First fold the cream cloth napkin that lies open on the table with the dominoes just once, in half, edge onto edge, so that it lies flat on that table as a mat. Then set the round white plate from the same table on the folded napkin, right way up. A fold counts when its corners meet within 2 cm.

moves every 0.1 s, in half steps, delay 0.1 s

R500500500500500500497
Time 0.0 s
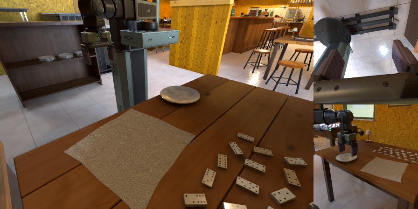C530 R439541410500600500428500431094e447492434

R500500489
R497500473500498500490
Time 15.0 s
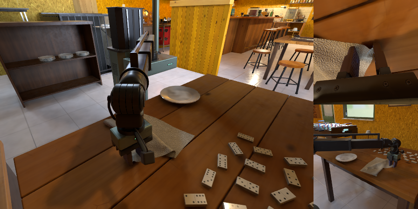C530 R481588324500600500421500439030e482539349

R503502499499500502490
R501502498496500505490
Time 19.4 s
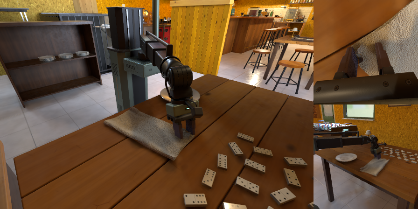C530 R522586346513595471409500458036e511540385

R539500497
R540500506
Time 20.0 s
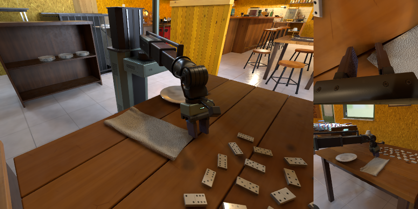C530 R534586348513595470409499459036e522540387

R521488508478502509500
R517482511472502511497
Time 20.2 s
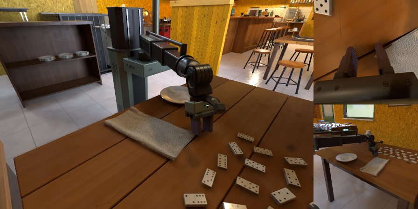C530 R537585349510593466409495459036e525539390

R518476515468502512500
R518472520467500514492
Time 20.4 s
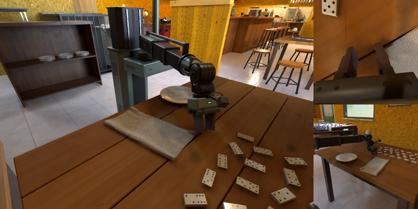C530 R539583351506590456409487461036e528539396

R519470524467498516500
R517468530468498518500
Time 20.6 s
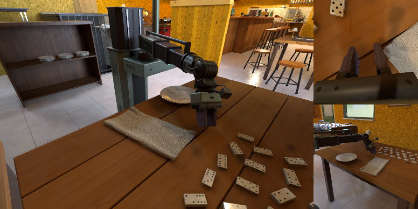C530 R541580353502584445410478463028e532539403

R513466535470498519500
R511468546473498522500
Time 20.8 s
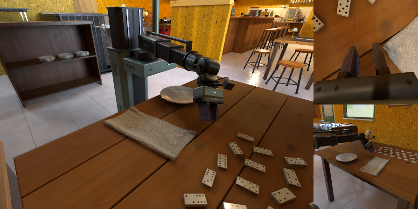C530 R543577356497576436412468466028e535539410

R511470564479500529500
R512476579486502531500
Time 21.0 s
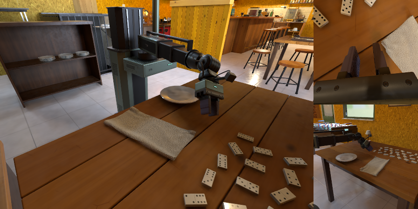C530 R545573361492569428415457469028e538539418

R513484594495504530500
R512494602504504529500
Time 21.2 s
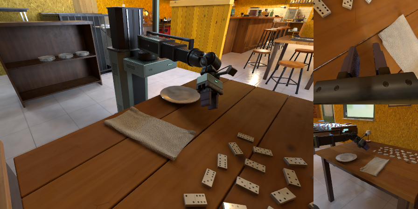C530 R546570370483563424421446472028e542540428

R512500607509504527500
R512500607510504525500
